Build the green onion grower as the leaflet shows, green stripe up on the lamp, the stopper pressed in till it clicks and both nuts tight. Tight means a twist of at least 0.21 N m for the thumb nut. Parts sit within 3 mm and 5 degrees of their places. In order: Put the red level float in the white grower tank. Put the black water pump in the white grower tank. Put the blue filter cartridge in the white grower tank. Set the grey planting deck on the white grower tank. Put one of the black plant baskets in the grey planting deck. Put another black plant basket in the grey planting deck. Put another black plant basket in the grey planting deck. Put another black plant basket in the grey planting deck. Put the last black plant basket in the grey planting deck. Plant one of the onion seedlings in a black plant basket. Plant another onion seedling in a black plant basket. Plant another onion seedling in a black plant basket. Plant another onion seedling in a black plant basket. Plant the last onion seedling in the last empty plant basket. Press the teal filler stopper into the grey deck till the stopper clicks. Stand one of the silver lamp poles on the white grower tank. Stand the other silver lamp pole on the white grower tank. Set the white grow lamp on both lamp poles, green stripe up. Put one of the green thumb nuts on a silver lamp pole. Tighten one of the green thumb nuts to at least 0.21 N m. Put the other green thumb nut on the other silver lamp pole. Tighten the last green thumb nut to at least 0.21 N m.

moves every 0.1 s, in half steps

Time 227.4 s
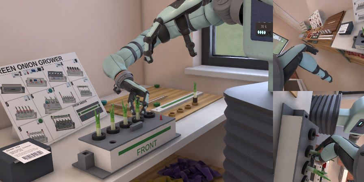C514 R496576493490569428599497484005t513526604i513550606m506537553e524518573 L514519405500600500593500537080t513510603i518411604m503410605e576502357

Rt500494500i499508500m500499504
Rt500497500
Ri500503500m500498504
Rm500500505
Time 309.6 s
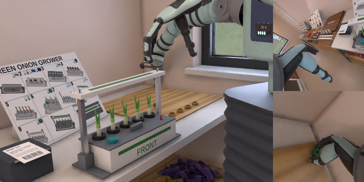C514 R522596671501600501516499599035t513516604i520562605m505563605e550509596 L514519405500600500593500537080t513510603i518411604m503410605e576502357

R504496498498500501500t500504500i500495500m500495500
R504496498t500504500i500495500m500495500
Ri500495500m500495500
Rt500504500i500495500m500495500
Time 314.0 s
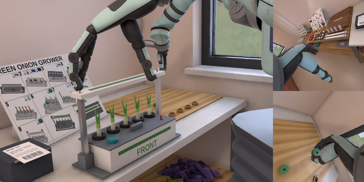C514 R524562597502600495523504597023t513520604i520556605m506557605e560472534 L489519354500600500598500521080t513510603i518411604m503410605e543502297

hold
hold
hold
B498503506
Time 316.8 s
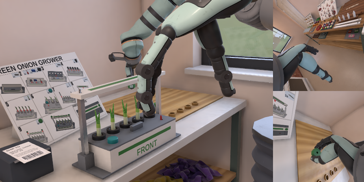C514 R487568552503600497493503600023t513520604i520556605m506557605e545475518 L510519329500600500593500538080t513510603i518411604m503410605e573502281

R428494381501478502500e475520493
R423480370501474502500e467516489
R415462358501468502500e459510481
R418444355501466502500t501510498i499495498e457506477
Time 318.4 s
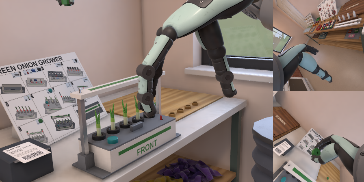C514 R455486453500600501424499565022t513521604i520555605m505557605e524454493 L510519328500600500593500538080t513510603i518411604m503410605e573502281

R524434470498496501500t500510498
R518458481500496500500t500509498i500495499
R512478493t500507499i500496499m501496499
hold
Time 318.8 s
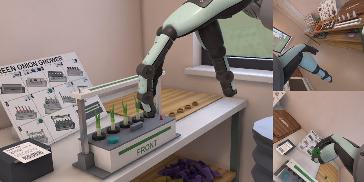C514 R458478449500600501422499563022t513521604i520555605m505557606e526450490 L510519328500600500593500538080t513510603i518411604m503410605e573502281

hold
Rt500508498
R502496499
R504504498
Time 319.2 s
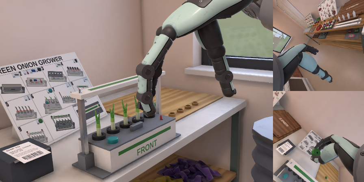C514 R458479449500600501422500563022t513521604i520555605m506557606e526450490 L510519328500600500593500538080t513510603i518411604m503410605e573502281

R504524498
R502548499
R502568499
R502582499
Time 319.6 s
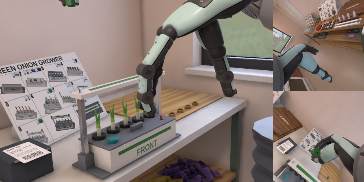C514 R458492449500600501422499563022t513521604i520555605m506557606e524454492 L510519328500600500593500538080t513510603i518411604m503410605e573502281

R502592499
R504596498t500509498i499496499m499495498
R503594497t500511498i499495499
R503594497t500512498m500494498
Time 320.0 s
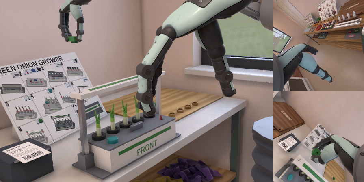C514 R458514449500600501422499563022t513521604i520555605m505557605e521461494 L510519328500600500593500538080t513510603i518411604m503410605e573502281

R504596498t500512497m500494498
R504592500
R504578500i499494498
R504560498
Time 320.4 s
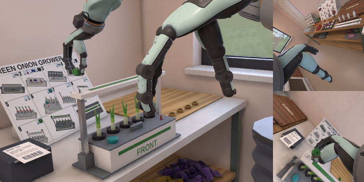C514 R458533448500600501422500563022t513522604i520555605m505557605e517467494 L510519328500600500593500538080t513510603i518411604m503410605e573502281

R504538498
R504520500t500508498i499497499m500496498
R504506500
R504498498
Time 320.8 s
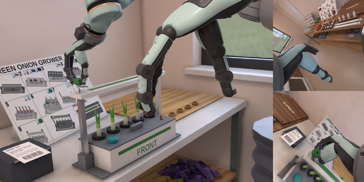C514 R458538448500600501422500563022t513521604i520555605m505557605e516470493 L510519328500600500593500538080t513510603i518411604m503410605e573502281

Rt501508498m500496499
hold
R502498499
R501506502498500501500
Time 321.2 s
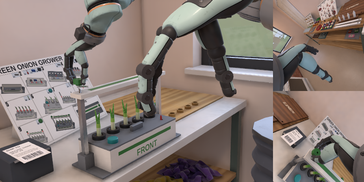C514 R458538448500600501422500563022t513521604i520555605m505557605e516470493 L510519328500600500593500538080t513510603i518411604m503410605e573502281

R502514504
R502520504
R503520501
hold
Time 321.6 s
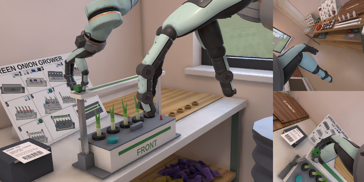C514 R458543449500600500422500563022t513521604i520555605m505557605e515472493 L510519328500600500593500538080t513510603i518411604m503410605e573502281

hold
Rt500509498i499496499m500495498
Rt500510498i499495499m500494498
R503500501500516500500t500511497
R503498501499556498500
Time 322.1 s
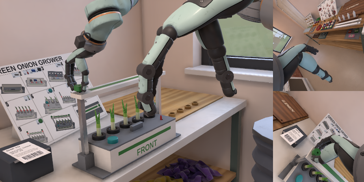C514 R458543449500600500425500567022t512521604i520555605m505557605e515472492 L510519328500600500593500538080t513510603i518411604m503410605e573502281

R503498501501588497500
R502498499502600499500
R501498497502602499500
R504498498502602499500
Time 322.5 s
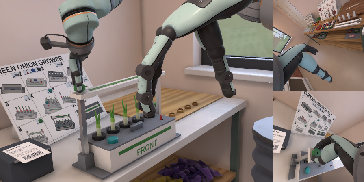C514 R458543450501600500488501599022t512521604i520555605m505557605e507473479 L510519328500600500593500538080t513510603i518411604m503410605e573502281

R504496500500602500500
R504498500500602500500
R504498498502600499500t502511498m500493498
R504498498502600499500
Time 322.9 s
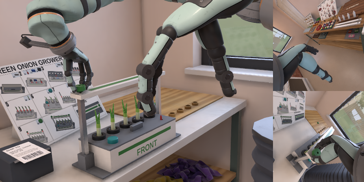C514 R458543450501600499561500579022t512522604i520555605m505557605e502478470 L510519328500600500593500538080t513510603i518411604m503410605e573502281

R504498498500600500500
R504498498500600500500
R503498501500600500500
R503498501500602500500
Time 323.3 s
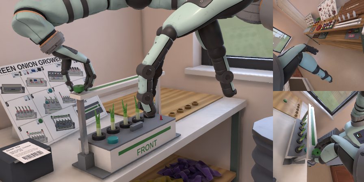C514 R458543450501600499599499514022t512522604i520555605m505557605e501485470 L510519328500600500593500538080t513510603i518411604m503410605e573502281

R503498503500586500500
R503498503500544500500
hold
Rt502510498m500494498
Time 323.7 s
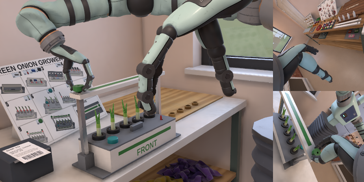C514 R459543450501600499597499475022t512521604i520555605m505557605e502489475 L510518329500600500593500538080t513510603i518411604m503410605e573502281

Rt502509498
R504498498500516500500t502508498i500497499m500495498
R503498501501556502500t501509498i500496499
R503498501499588503500t501508498
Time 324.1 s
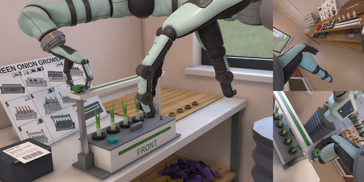C514 R459543450500600500590500457022t513521604i520555605m506557605e504491480 L510519328500600500593500538080t513510603i518411604m503410605e573502281

R503498503498600501500t501509498
R503498503497586499500t501506499i499498499m500497499
R503498501497544499500t500501500i499500500m500499500
R501498497498496501500t500499500i500501500m500501500
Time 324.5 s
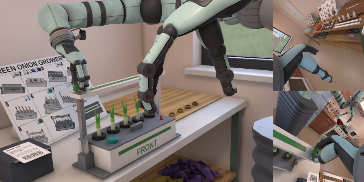C514 R459543450500600499553499415023t513521604i520555605m506557605e511496493 L510518329500600500593500538080t513510603i518411604m503410605e573502281

R500500496501446502500t500498500i500502500m500501500
R501500497500414500500t500498500i500502500m500502500
R503496497500402500500t500497500i500503500m500503500
R505494496501400502500t500496500i500503500m500504500
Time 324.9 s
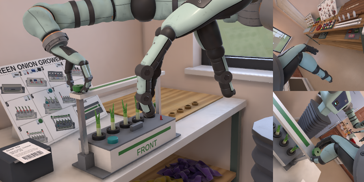C514 R458543450500600498590499456028t513518604i520558605m506559605e504492480 L510519328500600500592500538080t513510603i518411604m503410605e573502281

R505494498501400502500t500497500i500503500
R506492499501398502500t500499500
R504492500503398501500i500502500
R504496500503398501500
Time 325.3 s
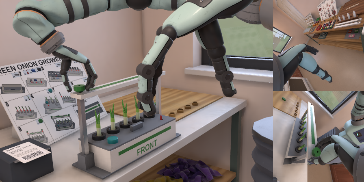C514 R458543450500600498595500531033t513516604i520561605m506562605e501483469 L510519328500600500593500538080t513510603i518411604m503410605e573502281

R504496498502398499500
R504496498502398499500i500501500
R504496500501400502500
R504496500501400502500e514480531
